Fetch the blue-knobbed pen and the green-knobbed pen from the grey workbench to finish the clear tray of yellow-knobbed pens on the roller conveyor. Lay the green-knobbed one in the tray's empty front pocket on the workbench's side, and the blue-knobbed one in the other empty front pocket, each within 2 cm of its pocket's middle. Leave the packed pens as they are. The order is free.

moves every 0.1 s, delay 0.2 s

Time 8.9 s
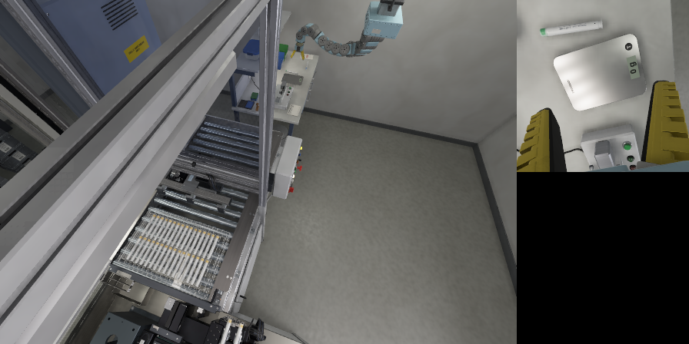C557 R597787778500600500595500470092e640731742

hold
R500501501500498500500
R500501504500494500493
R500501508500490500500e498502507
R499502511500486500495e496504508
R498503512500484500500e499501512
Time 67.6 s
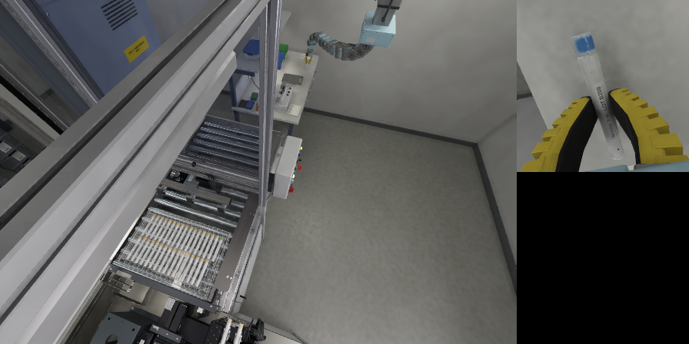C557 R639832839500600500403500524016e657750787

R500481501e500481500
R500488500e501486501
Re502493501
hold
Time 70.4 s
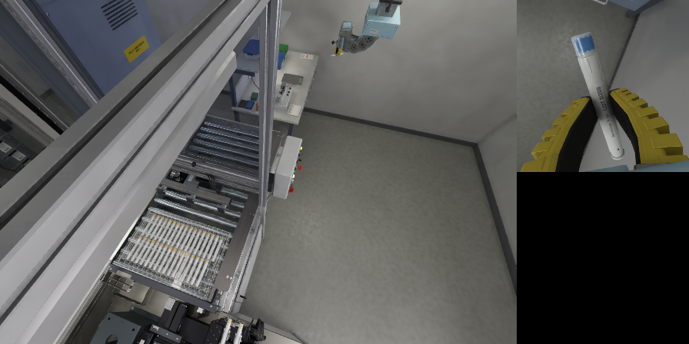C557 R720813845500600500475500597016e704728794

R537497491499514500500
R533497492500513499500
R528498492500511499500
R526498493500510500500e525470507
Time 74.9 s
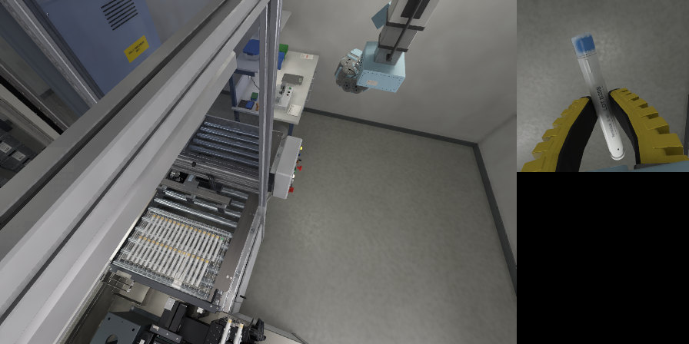C557 R710811693500600500521500598016e684716651

B424498500
B424499500
B424499500
B425498501
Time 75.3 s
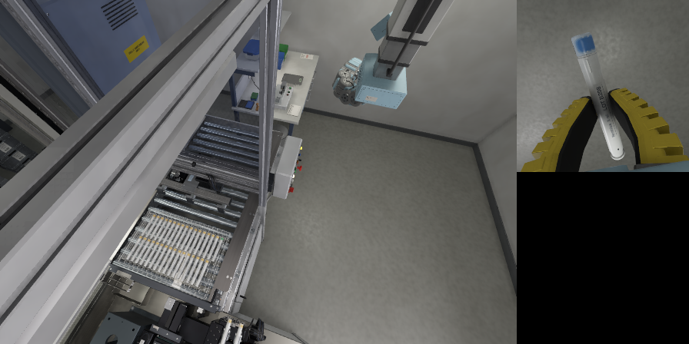C557 R698811657500600500521500598016e671716612

B425498501
B426499500
B426499500
B427498500
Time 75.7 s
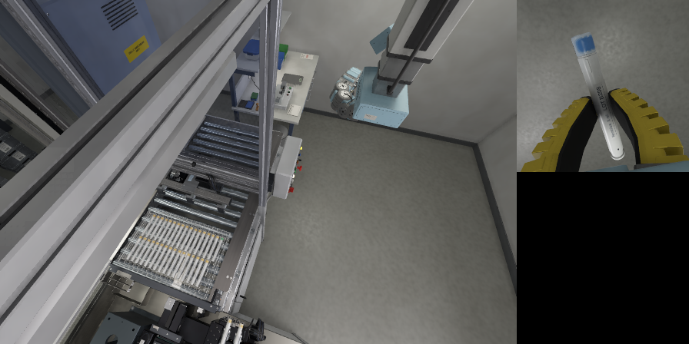C557 R689811630500600500521500598016e664716588

R500500500 B428498500
B429499500
B431499500
B432499501
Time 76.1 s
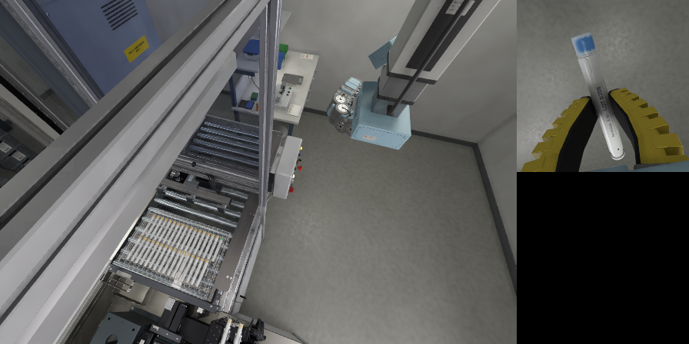C557 R680811599500600500521500598016e654716557

B433499501
B435498500
B437498500
B439499500
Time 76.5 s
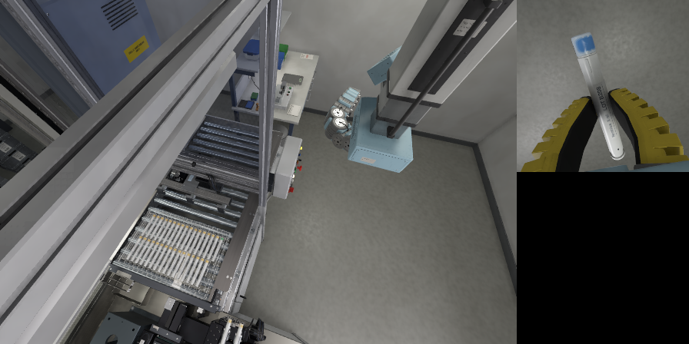C557 R670811570500600500521500598016e644716528

B441500500
B443499500
B446498500
B448499500
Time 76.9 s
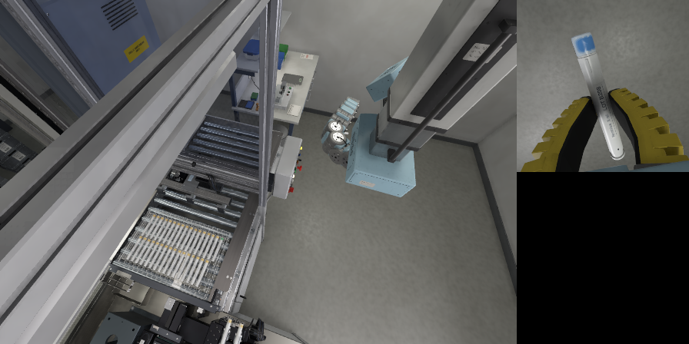C557 R662811544500600500521500598016e636716502

B451500500
B453499501
B456499501
B459500500
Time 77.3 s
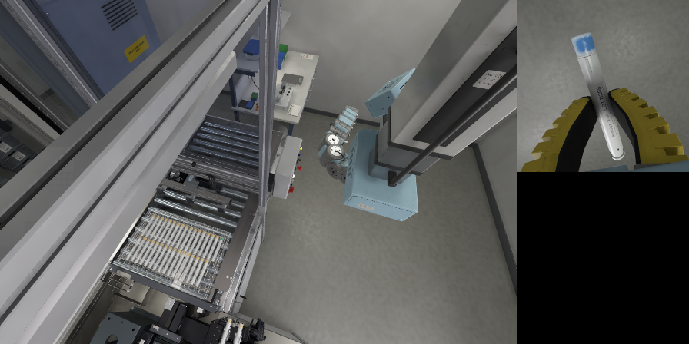C557 R654811520500600500521500598016e628716476

B462499500
B464499500
B467500500
B471500500
